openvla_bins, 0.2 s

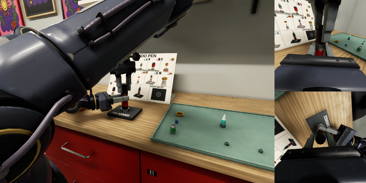R -58 -11 629, 3 96 29, -68 23 -70, 42. L -57 26 640, 92 -13 37, 39 25 -89, 29. Base. Camera 288, -3 -96 -29

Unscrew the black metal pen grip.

128 128 128 130 206 151 98 128 128 128 128 128 128 1 128 128 128
